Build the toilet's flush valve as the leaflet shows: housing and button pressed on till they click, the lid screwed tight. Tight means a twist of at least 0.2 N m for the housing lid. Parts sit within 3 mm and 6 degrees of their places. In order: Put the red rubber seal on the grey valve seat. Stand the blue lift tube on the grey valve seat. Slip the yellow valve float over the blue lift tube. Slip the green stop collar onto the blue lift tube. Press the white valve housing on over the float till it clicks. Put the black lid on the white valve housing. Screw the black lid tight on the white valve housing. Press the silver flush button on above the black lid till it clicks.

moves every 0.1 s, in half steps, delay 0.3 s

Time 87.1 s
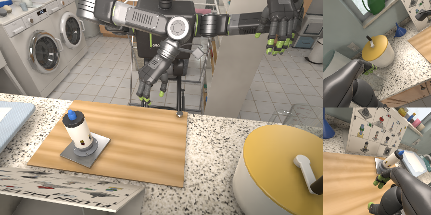C543 R502601377499600500424499435042t515518624i523575626m506575625r490540566l479539560e449545425 L586561398500600500503500600096t515512623i521394624m504394625r487393622l472396602e635563457

R565570535499474499500e532588470
R542558524500480500500e517588474
R522542515501486499500
R505522506
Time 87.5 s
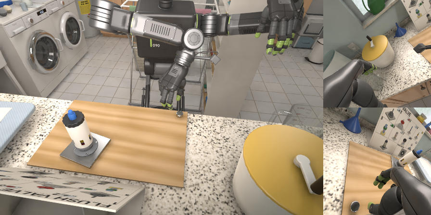C543 R519614386500600500439500421042t515518624i523575626m506575625r490540566l479539560e458552422 L586561398500600500503500600096t515512623i521394624m504394625r487393622l472396602e635563457

R500508503
hold
hold
hold
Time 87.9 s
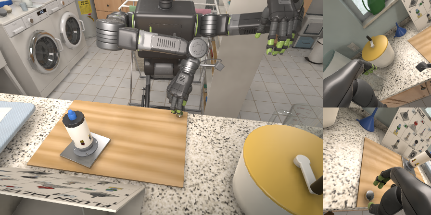C543 R525623389500600501447500415042t515518624i523575626m506575625r490540566l479539560e460564418 L586561398500600500503500600096t515512623i521394624m504394625r487393622l472396602e635563457

hold
R497498503
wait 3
R497512500t500503500i500498500m500499500e499522496
R496528501t501510499i500494499m500496499r500500498l500500498e497542491
